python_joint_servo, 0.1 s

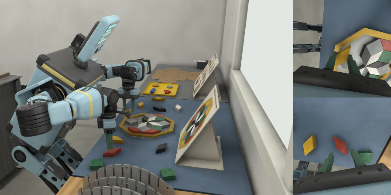R joints 148 68 -107 136 -78 88 43, 365 -279 909, 0 0 -100, 40 -92 0, 52. L joints 127 30 -82 128 99 -96 9, 358 84 920, 1 0 -100, 100 -1 1, 33. Torso joints 329. Base. Camera 706 -1258 1464, -17 93 -32, 98 19 1
right.servo_j([2.582, 1.181, -1.866, 2.369, -1.367, 1.537, 0.752])
right.gripper.move(0.052)
left.servo_j([2.214, 0.516, -1.426, 2.233, 1.736, -1.671, 0.152])
left.gripper.move(0.033)
torso.move(0.329)
base.move(0.000, 0.000, 0.000)

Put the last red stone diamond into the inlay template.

right.servo_j([2.585, 1.185, -1.865, 2.374, -1.365, 1.539, 0.754])
left.servo_j([2.216, 0.515, -1.424, 2.237, 1.740, -1.671, 0.157])
left.gripper.move(0.024)
base.move(0.002, 0.000, 0.000)
